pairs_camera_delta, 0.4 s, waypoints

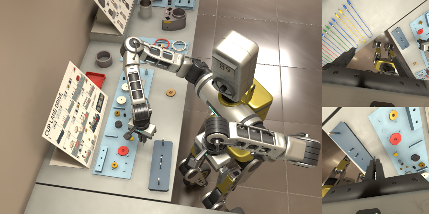R -78 143 1540, 0 59 81, -89 -36 27, 5. L 151 185 1109, 1 59 81, -52 -69 50, 110. Base. Camera 1482, -1 -59 -81

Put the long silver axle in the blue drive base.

R: position x=+73 y=+15 z=+10 rotation rx=-0.2 ry=-8.2 rz=-11.5 grip=-5 | L: position x=+0 y=+0 z=+0 | base forward=+0 left=+0 turn_left=+0.0
